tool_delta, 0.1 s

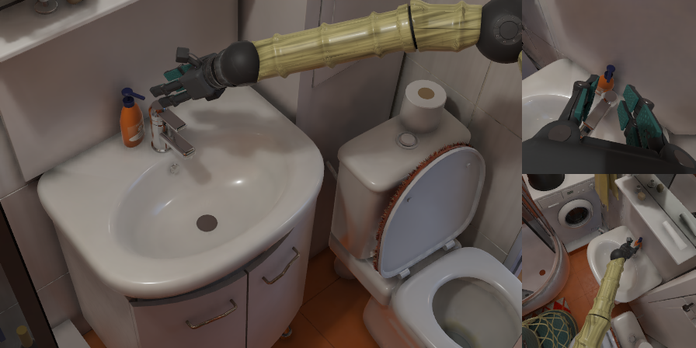R -166 1097 1145, -68 64 36, 46 0 89, 44. Camera 1317, 2 77 64, 100 -3 0

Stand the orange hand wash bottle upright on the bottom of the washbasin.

R507501536500501500500
